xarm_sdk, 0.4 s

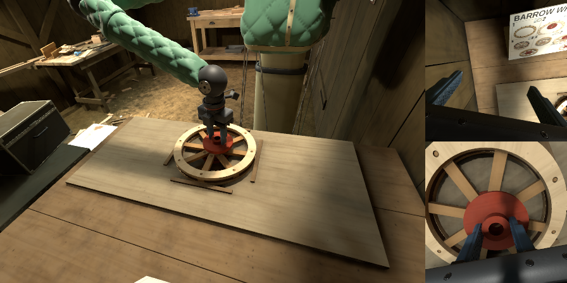R 606 -97 90, 0 0 -100, 26 97 1, 43. L 947 373 432, 20 2 -98, -24 -97 -7, 110. Camera 1092 140 531, -68 -36 -64, -40 91 -9
right.set_servo_cartesian([606.3, -97.1, 89.9, 179.7, 0.1, 165.0])
right.set_gripper_position(332)
left.set_servo_cartesian([946.7, 373.1, 431.7, -175.8, -11.0, -14.5])
left.set_gripper_position(850)

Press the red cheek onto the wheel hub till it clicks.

right.set_servo_cartesian([605.1, -114.9, 83.5, 180.0, 0.1, 164.9])
right.set_gripper_position(259)
left.set_servo_cartesian([947.6, 374.3, 431.2, -175.9, -11.0, -14.5])
